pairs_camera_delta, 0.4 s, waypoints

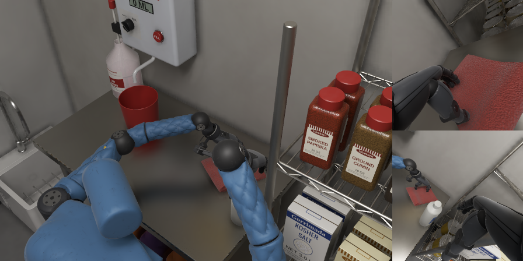R 132 133 1102, 4 73 68, 64 -54 55, 96, tips 17 -13 122, 29 106 124, 6 107 125, -18 107 121. L 130 111 1637, 5 73 68, -100 7 0, 70, tips 16 -4 123, 28 -90 125, 6 -91 125, -16 -90 121. Camera 2116, -4 -73 -68

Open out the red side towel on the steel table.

R: position x=+0 y=+0 z=+0 rotation rx=+0.0 ry=+0.1 rz=-0.1 | L: position x=-27 y=+25 z=-20 rotation rx=-0.1 ry=+12.7 rz=+13.0 thumb thumb_x=+1 thumb_y=+1 thumb_z=+1 index index_x=+0 index_y=+0 index_z=+0 middle middle_x=+0 middle_y=+1 middle_z=+1 ring ring_x=+0 ring_y=+0 ring_z=+0
